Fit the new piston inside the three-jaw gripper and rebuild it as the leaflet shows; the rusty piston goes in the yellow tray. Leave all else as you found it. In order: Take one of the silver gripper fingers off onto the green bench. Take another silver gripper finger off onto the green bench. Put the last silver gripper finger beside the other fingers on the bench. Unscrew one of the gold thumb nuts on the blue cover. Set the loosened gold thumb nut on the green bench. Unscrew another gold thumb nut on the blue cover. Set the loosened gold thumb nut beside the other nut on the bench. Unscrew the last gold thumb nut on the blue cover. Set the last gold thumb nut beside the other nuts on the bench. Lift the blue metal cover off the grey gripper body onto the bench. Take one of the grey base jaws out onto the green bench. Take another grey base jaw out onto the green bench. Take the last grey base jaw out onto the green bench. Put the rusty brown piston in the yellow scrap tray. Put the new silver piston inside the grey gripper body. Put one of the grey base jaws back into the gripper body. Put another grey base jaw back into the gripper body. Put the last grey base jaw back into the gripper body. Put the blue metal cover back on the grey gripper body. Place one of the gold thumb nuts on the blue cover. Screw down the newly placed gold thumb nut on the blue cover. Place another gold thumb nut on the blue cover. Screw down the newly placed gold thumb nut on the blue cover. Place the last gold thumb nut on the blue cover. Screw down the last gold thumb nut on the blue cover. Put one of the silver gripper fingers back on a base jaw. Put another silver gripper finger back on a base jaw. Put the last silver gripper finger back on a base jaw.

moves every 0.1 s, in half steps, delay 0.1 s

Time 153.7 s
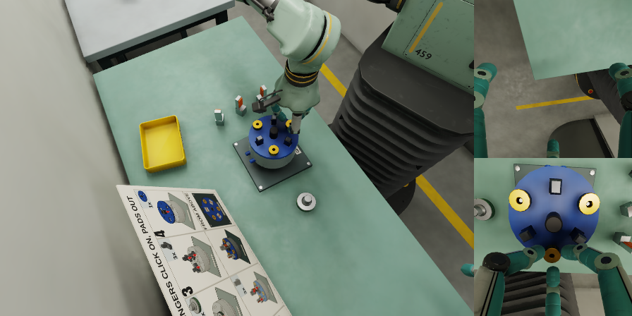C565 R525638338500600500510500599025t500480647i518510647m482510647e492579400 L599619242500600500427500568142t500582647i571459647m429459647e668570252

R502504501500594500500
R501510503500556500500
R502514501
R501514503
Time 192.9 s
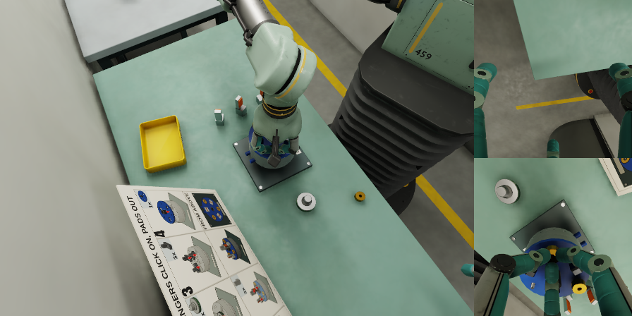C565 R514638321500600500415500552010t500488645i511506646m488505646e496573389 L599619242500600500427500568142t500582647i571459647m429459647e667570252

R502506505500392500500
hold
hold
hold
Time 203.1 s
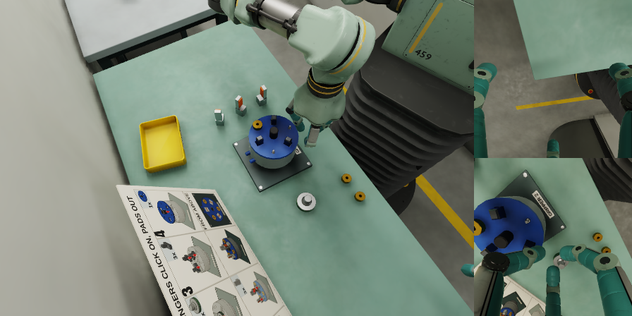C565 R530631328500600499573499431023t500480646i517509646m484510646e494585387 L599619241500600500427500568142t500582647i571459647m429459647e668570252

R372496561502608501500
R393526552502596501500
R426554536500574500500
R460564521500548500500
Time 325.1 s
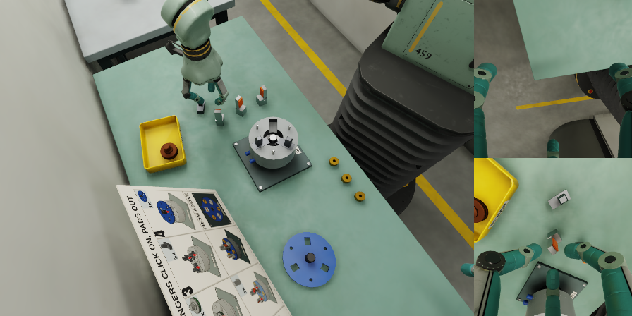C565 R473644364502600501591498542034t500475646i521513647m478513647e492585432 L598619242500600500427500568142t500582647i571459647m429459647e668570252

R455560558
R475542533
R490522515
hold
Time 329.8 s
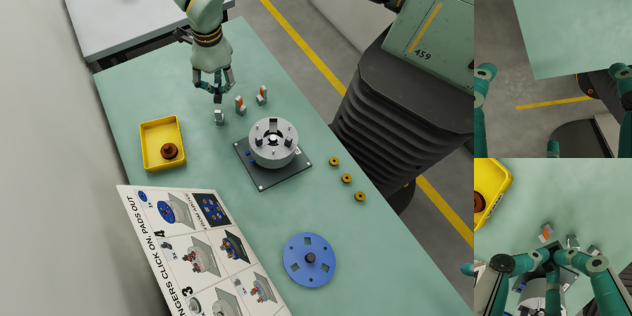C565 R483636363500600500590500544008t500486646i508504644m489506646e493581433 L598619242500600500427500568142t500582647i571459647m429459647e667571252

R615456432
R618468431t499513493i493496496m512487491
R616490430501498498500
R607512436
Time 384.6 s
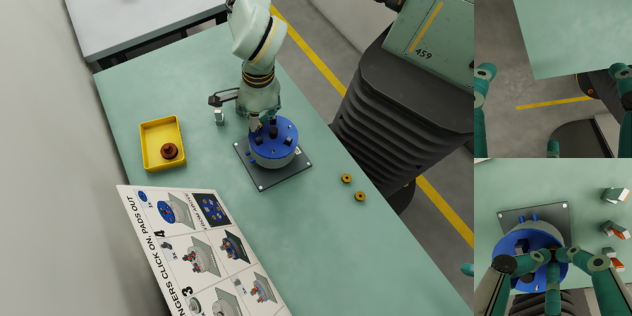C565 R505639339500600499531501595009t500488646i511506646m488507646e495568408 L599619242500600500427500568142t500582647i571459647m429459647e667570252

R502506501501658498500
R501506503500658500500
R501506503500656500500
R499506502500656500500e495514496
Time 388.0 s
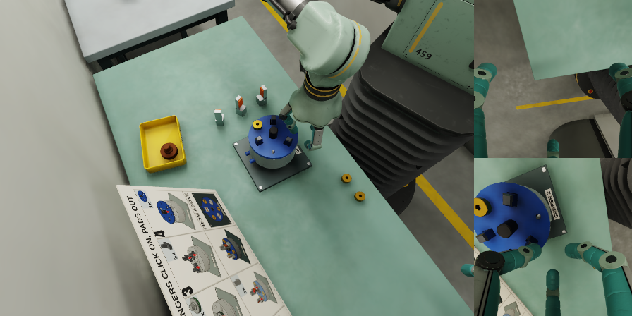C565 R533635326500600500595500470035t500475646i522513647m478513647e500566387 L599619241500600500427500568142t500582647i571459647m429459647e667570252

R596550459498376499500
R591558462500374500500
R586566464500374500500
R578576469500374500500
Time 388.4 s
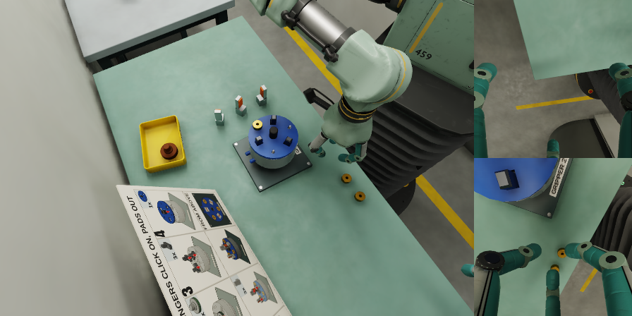C565 R549642319500600500593500536035t500475646i522513647m478513647e505568372 L599619241500600500427500568142t500582647i571459647m429459647e668570252

R566584473500378500500
R549586484499390497500
R531578490499408497500
R516556497498440499500
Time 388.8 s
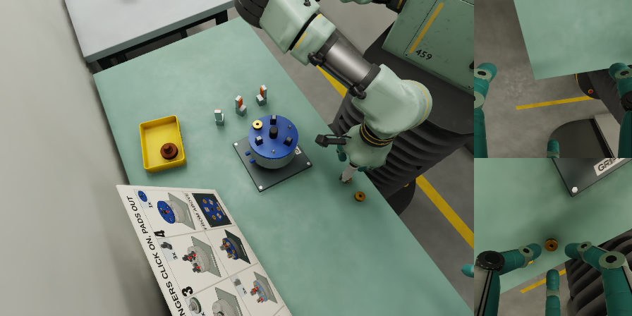C565 R560655314499600500551500586035t500475646i522513647m478513647e511574359 L599619241500600500427500568142t500582647i571459647m429459647e668570252

R506530500498468499500
hold
hold
hold
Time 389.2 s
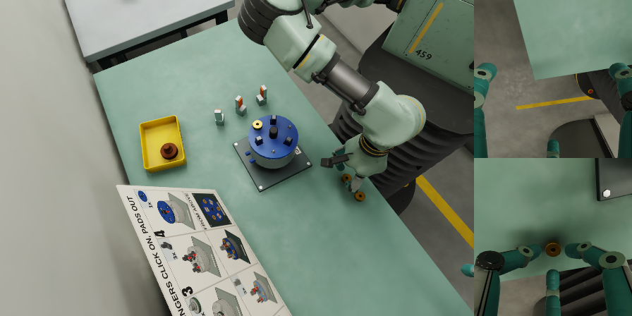C565 R562662313500600500527500596035t500475646i522513647m478513647e511578356 L599619241500600500427500568142t500582647i571459647m429459647e667570252

R499498502500500500500
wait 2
R500512504
R500526504
R500538504
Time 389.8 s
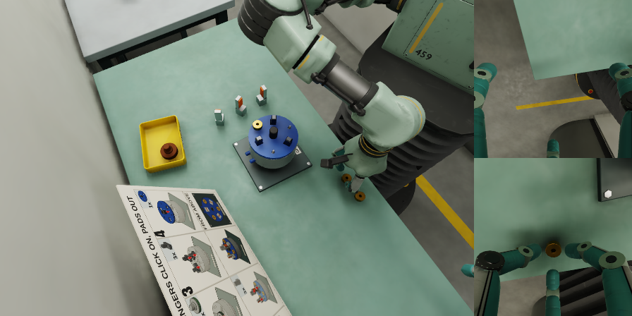C565 R562663313500600500527500596035t500475646i522513647m478513647e511579356 L599619241500600500427500568142t500582647i571459647m429459647e667570252

R500536504e502522490
R501526503
hold
hold
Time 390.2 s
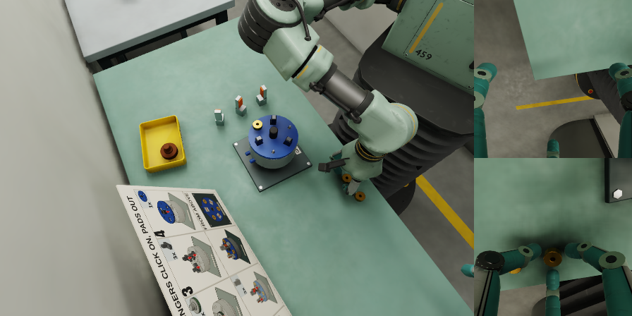C565 R562669313500600500527500596035t500475646i522513647m478513647e512582354 L599619241500600500427500568142t500582647i571459647m429459647e667570252

Rt500504500i496498500m504498500
hold
Rt500504500i496497500m504498500
Rt500504500i496497500m504498500
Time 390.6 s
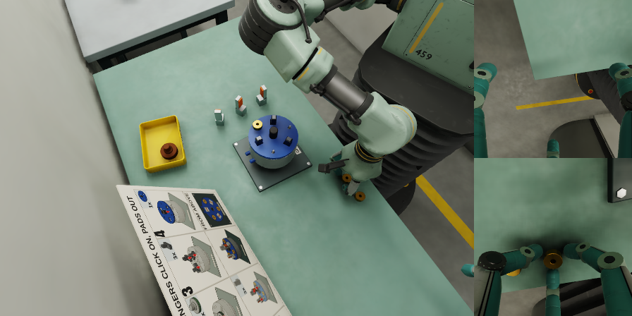C565 R562669314500600500527500596030t500478646i520512647m480511647e512582354 L599619241500600500427500568142t500582647i571459647m429459647e667570252

Rt500504500i496497500m504498500
Rt500504500i495498500m504498500
Rt500505500i495498500m504497500
Rt500502499i497498498m503498498
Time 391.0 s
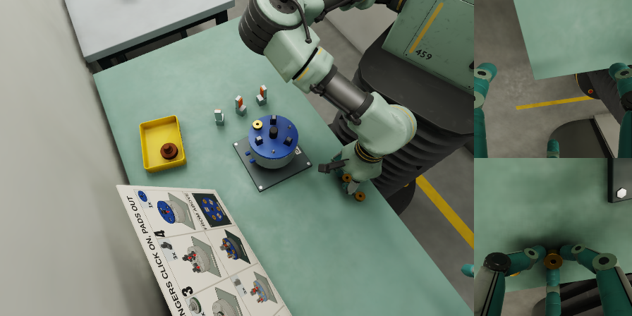C565 R562669314500600500527500596021t500482647i516509648m484509647e512582354 L599619241500600500427500568142t500582647i571459647m429459647e667570252

Rt500505497i492495495m508495496
Rt500509495i487492492m513493493
Rt500511495i486492493m514492493
Ri487493493
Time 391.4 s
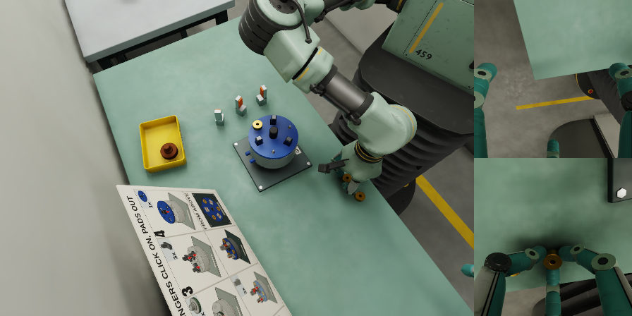C565 R562669314500600500527500596019t500482646i515508646m485509646e512582354 L599619241500600500427500568142t500582647i571459647m429459647e667570252

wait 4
R499496504
hold
hold
hold
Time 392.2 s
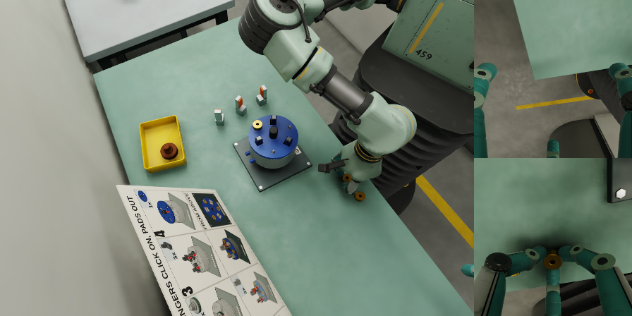C565 R562669314500600500527500596018t500483646i514508646m485509646e512582354 L599619241500600500427500568142t500582647i571459647m429459647e667570252

R499482504500492500500
R499466504500478500500
R492442504500448500500
R485426507500418500500
R471414508500396500500
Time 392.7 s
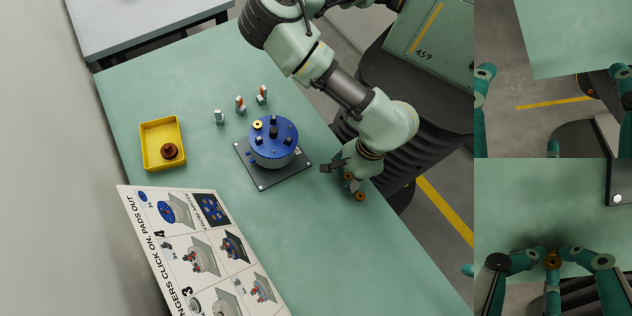C565 R561665314500600500517500599018t500483646i514508646m485509646e512579355 L599619241500600500427500568142t500582647i571459647m429459647e667570252

R458412510500382500500
R446416512500376500500
R437422513500374500500i488493494
R430430514500374500500m513491493
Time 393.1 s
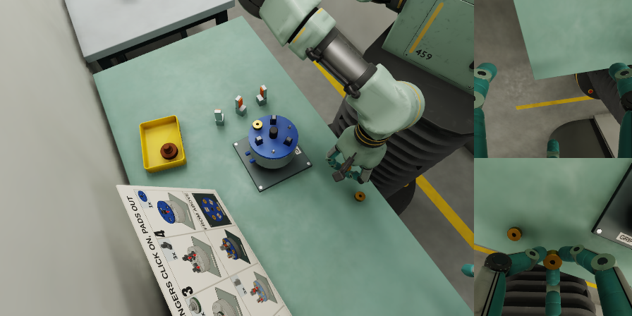C565 R556652315500600500459500591018t500483646i514508646m485509646e511569363 L599619241500600500427500568142t500582647i571459647m429459647e668570252

R423436516500374500500
R419442517500372500500
R416446518500372500500
R414450519500372500500
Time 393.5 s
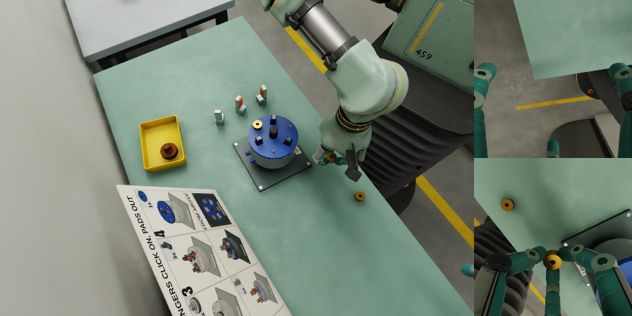C565 R544642317500600500411500546018t500483646i514508646m485508646e507562373 L599619241500600500427500568142t500582647i571459647m429459647e667570252

R412454518500372500500
R409460519500372500500
R406466518500372500500
R405476520500374500500
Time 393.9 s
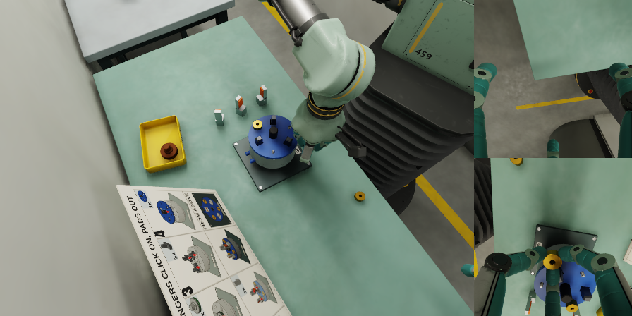C565 R531635319500600500402500479018t500483646i514508646m485508646e504560383 L599619241500600500427500568142t500582647i571459647m429459647e668570252

R410490517500378500500e487502534
R432514515499406502500
R459532508499438502500
R483534506
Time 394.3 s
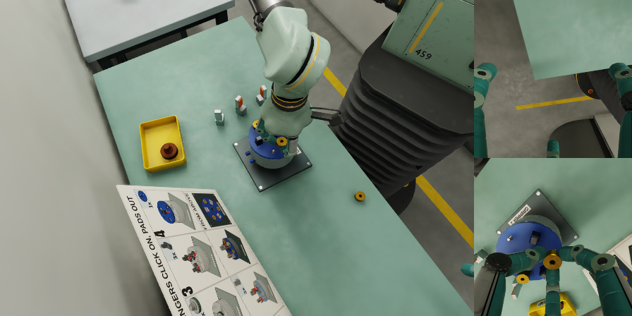C565 R516633321501600500434500424018t500483646i514508646m485508646e502560389 L599619242500600500427500568142t500582647i571459647m429459647e668570252

Rt500509496i491494495m511492493
Rt500507497i493495497m509494495
R501500503
hold
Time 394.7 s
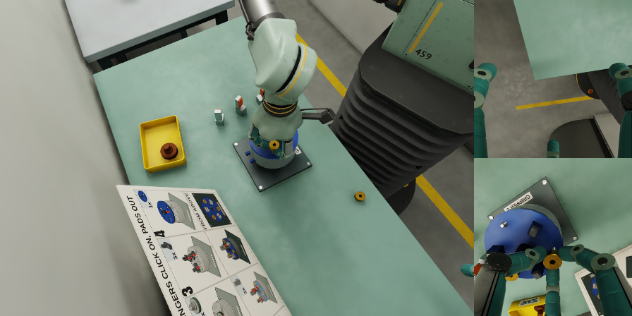C565 R514638322500600500445500416019t500482646i515508646m485508646e501562389 L599619241500600500427500568142t500582647i571459647m429459647e668570252

Ri492495496m508493495
hold
R500502500
R498506499
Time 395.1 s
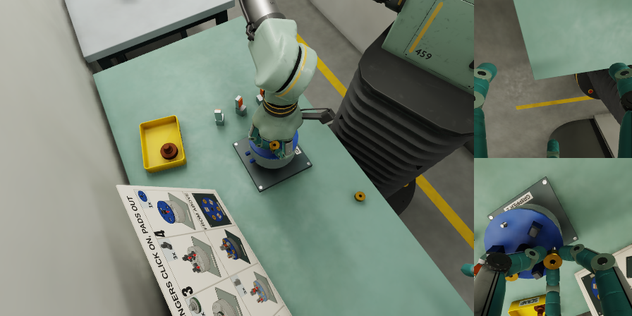C565 R514638322500600500445500416019t500482646i515508647m485508646e501562389 L599619241500600500427500568142t500582647i571459647m429459647e668570252

R498508499
R500508500
R501508503
R501510503
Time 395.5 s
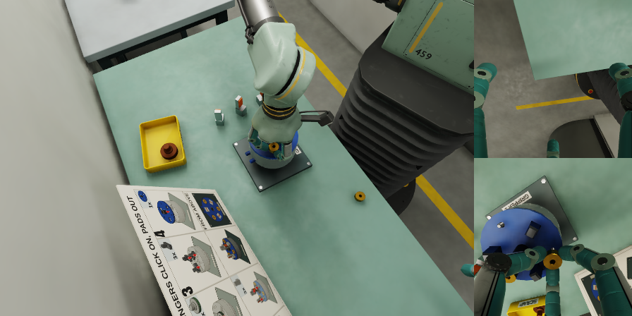C565 R514639321500600500445500417019t500482646i515508647m485508646e500563389 L599619241500600500427500568142t500582647i571459647m429459647e668570252

R501508503
R501506503
R501504503
R501504503
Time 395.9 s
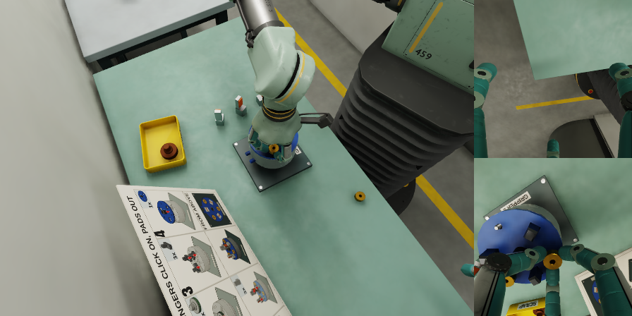C565 R514641321500600500445500416019t500482646i515508647m485508646e500564388 L599619241500600500427500568142t500582647i571459647m429459647e668570252

hold
R499502502
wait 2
Rt500506498i494496497m506495497
R501498503t500502499i498499499m502498499
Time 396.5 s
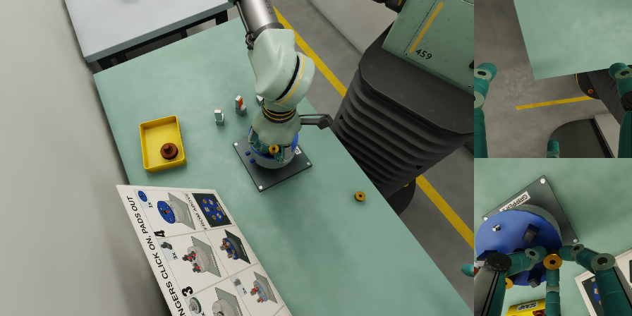C565 R514641321500600500445500416019t500482646i515508647m485508646e500564388 L599619241500600500427500568142t500582647i571459647m429459647e668570252

R501496503t500499500i501500500m499500500
R500490504
R500480504t500499500i501501500m499501500
R502472505500498500500
R503474503500492500500
R503482503500486500500
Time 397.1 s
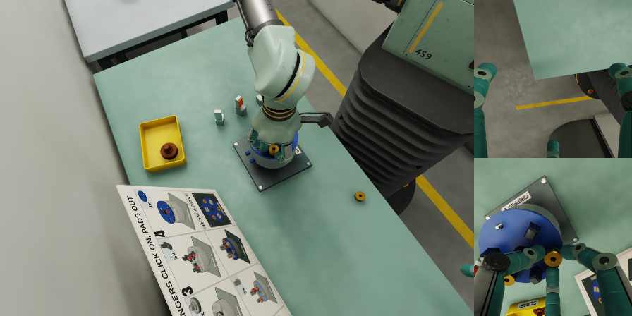C565 R514640321500600500445500416023t500480647i517509647m483509646e500563389 L599619241500600500427500568142t500582647i571459647m429459647e668570252

R501492503500482500500i501501500
R499496502500480500500t500504500i496498500m503498500
R499498502500478500500t500505500i495498500m504498500
R501498503500476500500t500505500
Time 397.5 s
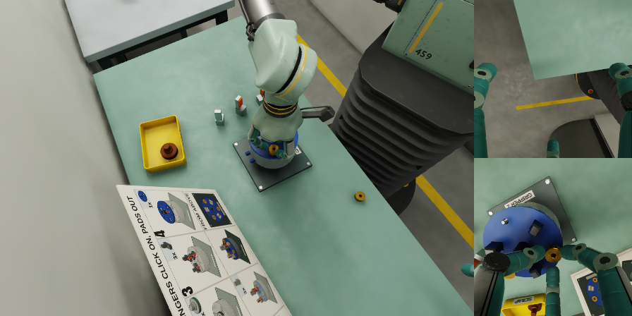C565 R514638321500600500452500412022t500481647i517509647m484509646e501562389 L599619241500600500427500568142t500582647i571459647m429459647e668570252

R501504503500470500500t500504500i496498500m504498500
R501508503500472500500t500503499i495497498m504498498e503498493
R501510503500516500500t500502500i498499500m502499500e503498493
R500506504500572500500t500503499i496498498m503498499e505496493
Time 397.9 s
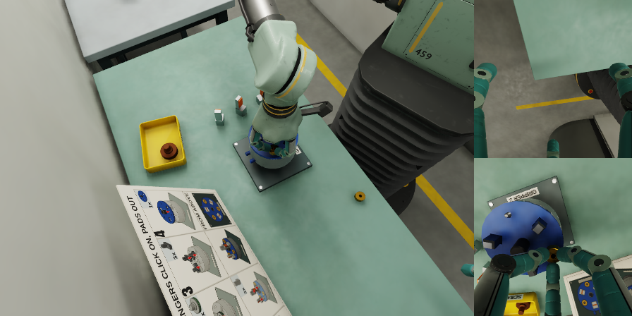C565 R514638321500600500465500406011t500487646i512507647m488507646e501562389 L599619242500600500427500568142t500582647i571459647m429459647e668570252

R500506504500620500500t500506497i492495495m508496496
R500506504500644500500t500508496i487493493m512493493
R500506504501654498500
R500506504501656498500
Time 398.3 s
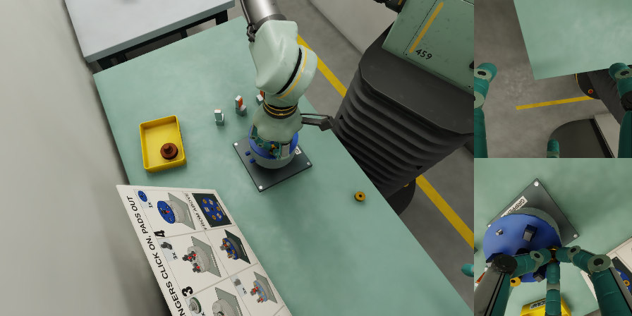C565 R514638321500600500427499432009t500489646i512506646m489507646e501561389 L599619241500600500427500568142t500582647i571459647m429459647e668570252

R500506504501656498500
R500506504500656500500e500502496
R502506505500658500500
R502506505500658500500
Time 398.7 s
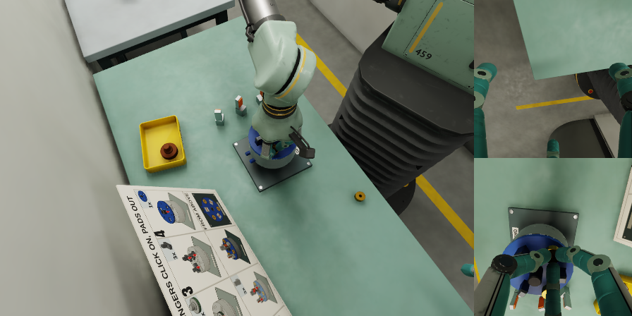C565 R514638321500600499402500518009t500488646i511505646m488507646e501561389 L599619242500600500427500568142t500582647i571459647m429459647e667570252

R502506505501658498500
R502506505501656498500
R502506505501656498500
R501506503501656498500e500504494
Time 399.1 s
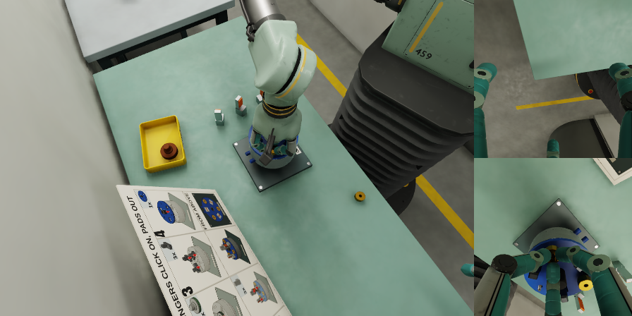C565 R514638321500600499448500585009t500488646i512505646m489507646e501561389 L599619242500600500427500568142t500582647i571459647m429459647e667570252

R501506503501658498500
R501506503500658500500
R501506503500658500500
R501506503500656500500
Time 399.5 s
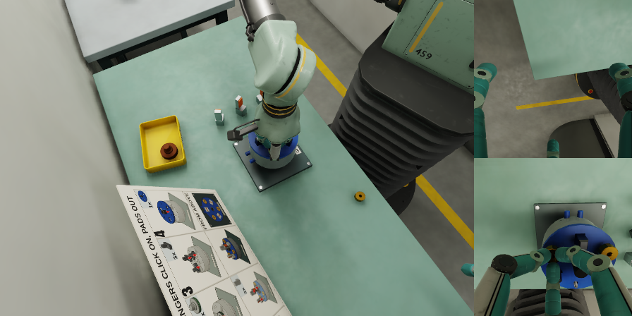C565 R514638321500600500518500598009t500488646i511505646m488507646e501561389 L599619242500600500427500568142t500582647i571459647m429459647e667570252

R501506503501656498500
R501506503501656498500
R499506502500658500500e498506493
R499506502500658500500
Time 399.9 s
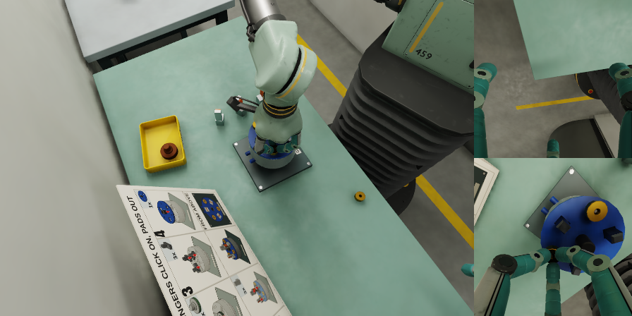C565 R514638322500600500585500553009t500488646i511505646m488507646e501562389 L599619242500600500427500568142t500582647i571459647m429459647e667570252

R499506502500658500500
R499506502500656500500
R499506504500656500500e500504496
R499506504500656500500
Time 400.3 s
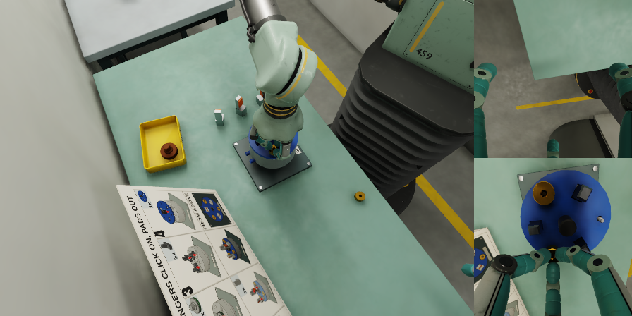C565 R514638321500600500593500463009t500488646i511505646m488507646e501562388 L599619242500600500427500568142t500582647i571459647m429459647e667570252

R499506504500658500500
R499506504500650500500
R499506504500612500500
hold
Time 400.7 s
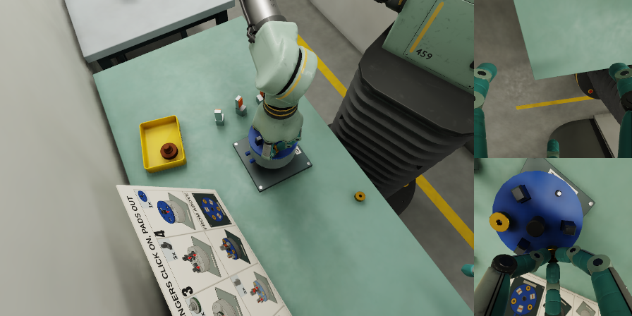C565 R514638321500600500537500407009t500488646i511505646m488507646e501562388 L599619241500600500427500568142t500582647i571459647m429459647e667570252

hold
hold
R498506506500504500500
hold
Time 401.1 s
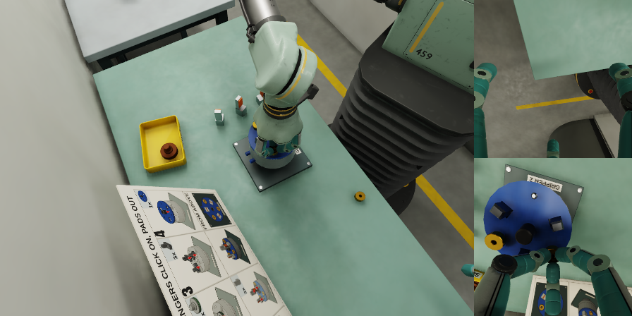C565 R514638321500600500519500402009t500488646i511505646m488507646e501562389 L599619241500600500427500568142t500582647i571459647m429459647e667570252

R498504506500500500500i488494493
R499500504500488500500t500504497i492496495m507496495
R500496504500468500500t500497500i500501499m500500499
R499494504500432500500t500492501i506504500m495503500
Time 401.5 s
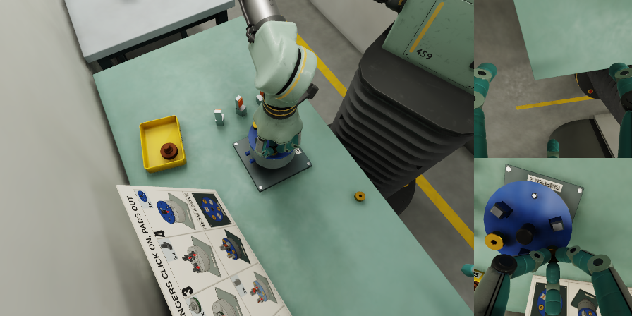C565 R514638321500600500522500402010t500488645i511506646m488507646e501562389 L599619241500600500427500568142t500582647i571459647m429459647e667570252

R499494504500396500500t500491502i507504501m494504501
R500494504500372500500t500494501e504496495
R501496503499360502500
R501498503499354502500i501501500
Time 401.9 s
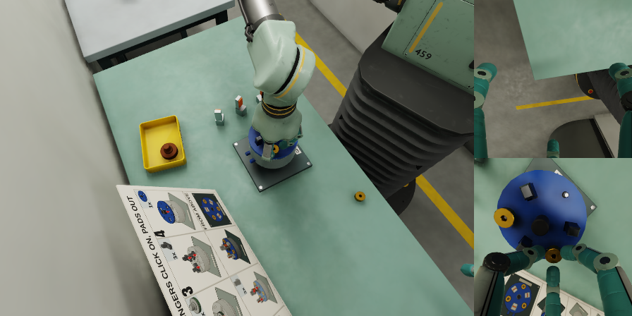C565 R514638322500600500568500427024t500480647i517510647m483510646e501562389 L599619242500600500427500568142t500582647i571459647m429459647e668570252

R501498503500352500500
R501498503500352500500
R501498503500354500500
R501498503500354500500
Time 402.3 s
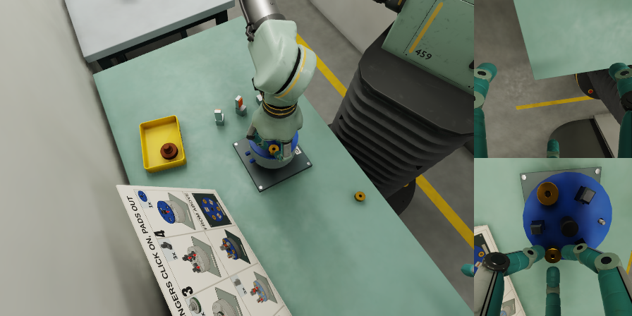C565 R514638321500600500600500497025t500480647i518510647m482510647e501561389 L599619241500600500427500568142t500582647i571459647m429459647e668570252

R501498503500354500500
R501498503500352500500e502498494
R501498503500352500500
R501498503500352500500
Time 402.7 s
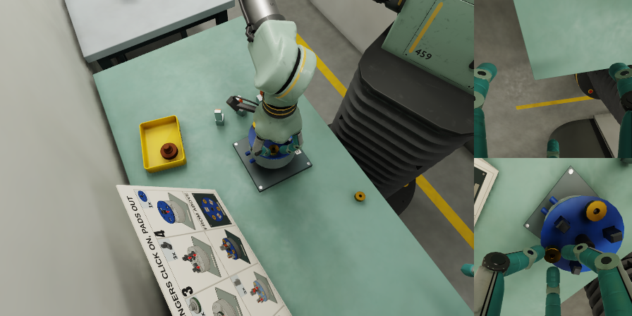C565 R514638322500600500573500569025t500480647i518510647m482510647e501562389 L599619242500600500427500568142t500582647i571459647m429459647e668570252

R501498503500354500500
R501498503500354500500
R501498503498354499500
R501498503498352499500
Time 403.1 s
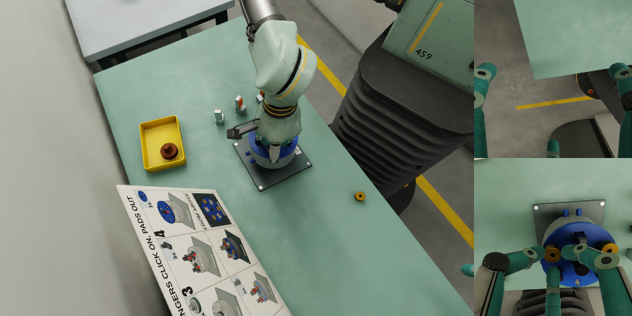C565 R514638321500600500492500600025t500480647i518510647m482510647e501561389 L599619241500600500427500568142t500582647i571459647m429459647e668570252

R501498503498352499500
R499498502500352500500e502498494
R499498502500354500500
R499496502499354502500
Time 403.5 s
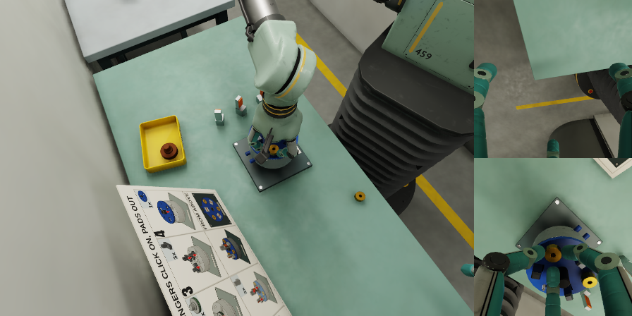C565 R514638322500600500430500571025t500480647i518510647m482510647e501562389 L599619242500600500427500568142t500582647i571459647m429459647e668570252

R501498503500354500500
R501498503500352500500
R501498503500352500500
R501498503500352500500
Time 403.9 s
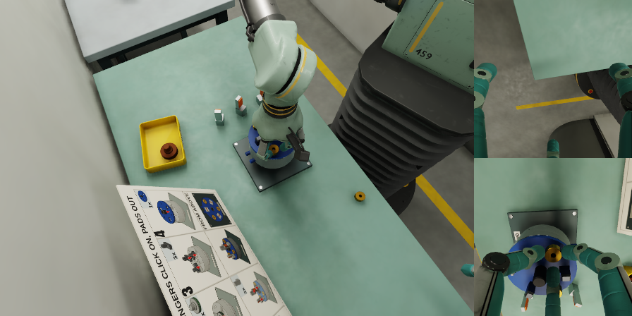C565 R514638321500600500400500501025t500480647i518510647m482510647e501561389 L599619241500600500427500568142t500582647i571459647m429459647e668570252

R501498503500352500500t500504500i497498500m503498500
R501498503500354500500t500505500i496497500m504497500
R501498503500358500500t500505500m504497500e501498496
R501502503500382500500t500505500i496497500m505497500
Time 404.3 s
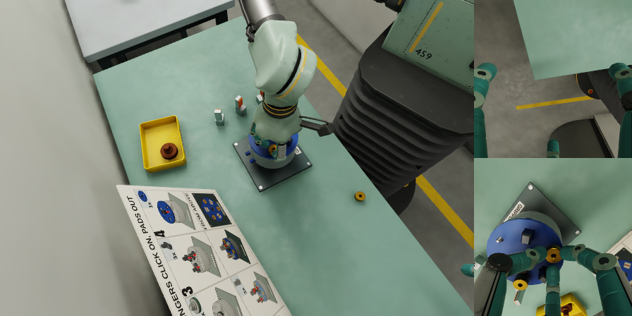C565 R514638321500600500429500429018t500484647i515509647m485509647e501562389 L599619241500600500427500568142t500582647i571459647m429459647e668570252

R501506503500420500500t500502499i498499499m502499499
R501508503500494500500t500505498i493497497m507497497
R501506503500566500500t500501499i498499499m502499499
R500504504500618500500t500504498i494496497m507497497
